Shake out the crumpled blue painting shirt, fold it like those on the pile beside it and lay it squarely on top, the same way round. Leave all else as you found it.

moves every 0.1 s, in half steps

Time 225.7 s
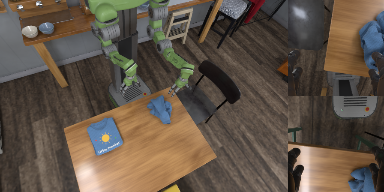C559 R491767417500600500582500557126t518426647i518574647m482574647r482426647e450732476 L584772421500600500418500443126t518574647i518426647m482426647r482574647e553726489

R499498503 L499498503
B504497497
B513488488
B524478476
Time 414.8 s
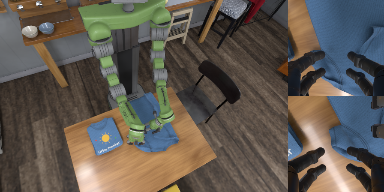C559 R504782321500600500600500501040t518472647i518528647m482528647r482472647e471736390 L527784342467594494593534515040t518528647i518472646m482472646r482528646e542730422

L511490503500488500500
L514488503500484500500
Re501498497 L516488504500482500500e507508508
L518488503500480500500
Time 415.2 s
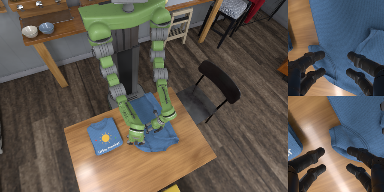C559 R504782321500600500600500501040t518472647i518528647m482528647r482472647e471736390 L530782342468594490590534527040t518528647i518472646m482472646r482528646e542731424

L521488504500476500500
L523488503500474500500
L524490505500474500500
L525490506500472500500
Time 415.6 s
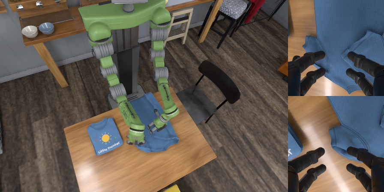C559 R504782321500600500600500501040t518472647i518528647m482528647r482472647e471735390 L536780342470594484583534544040t518528647i518472646m482472646r482528646e544732427

L526492505500470500500
L526492505500468500500
L526492505500468500500
L528492504500466500500
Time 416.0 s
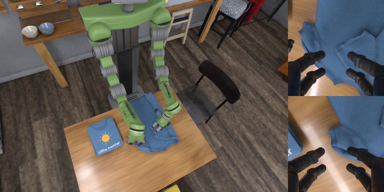C559 R504781321500600500600500501040t518472647i518528647m482528647r482472647e471735390 L541778342475594477570534563040t518528647i518472646m482472646r482528646e545733431

L528492504500466500500
L529494506500466500500
L529494506500466500500
L529494506500466500500
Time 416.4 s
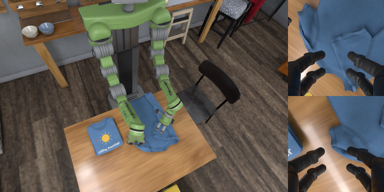C559 R504781321500600500600500501040t518472647i518528647m482528647r482472647e471735390 L548777343481594472552534579040t518528647i518472646m482472646r482528646e546734435

L529494506499468498500
L529494506499468498500
L528496504500468500500
L526496505500468500500
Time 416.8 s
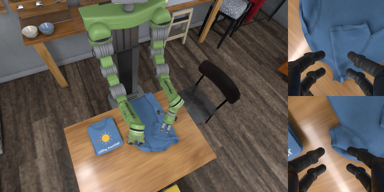C559 R504781321500600500600500501040t518472647i518528647m482528647r482472647e471735390 L555776343489594468531534589040t518528647i518472646m482472646r482528646e546735437

L526496505500468500500
L525496506500470500500
L525496506499472498500
L522498506499476498500
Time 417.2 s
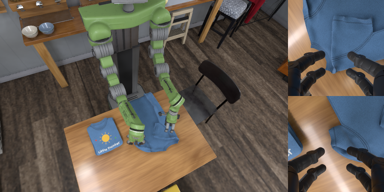C559 R504781321500600500600500501040t518472647i518528647m482528647r482472647e471735390 L560776344496594466511534593040t518528647i518472646m482472646r482528646e546735439

L514500503500486500500
hold
hold
hold
L501508497
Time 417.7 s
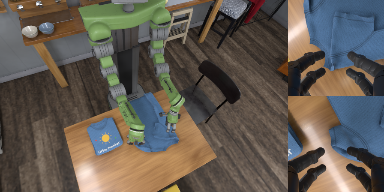C559 R504782321500600500600500501040t518472647i518528647m482528647r482472647e471735390 L562776344498594466507534594040t518528647i518472646m482472646r482528646e546735439

L505518492500498500500
L507524489500496500500
L509526488497496499500
L509528488497496499500
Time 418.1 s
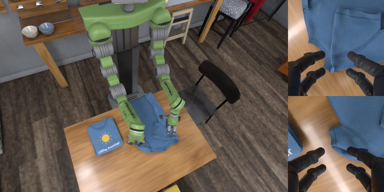C559 R504782321500600500600500501040t518472647i518528647m482528647r482472647e471736390 L563781342498594466505534594040t518528647i518472646m482472646r482528646e547736437

L508528486500496500500
L508530486500496500500
L506530487
L506526490
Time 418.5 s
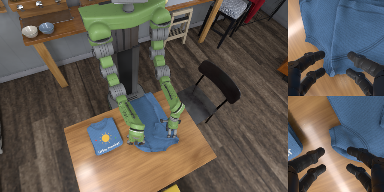C559 R504781321500600500600500501040t518472647i518528647m482528647r482472647e471736390 L565788338499594466503534594040t518528647i518472646m482472646r482528646e548737434

L505522492
L504520495
L502520496
L500518496
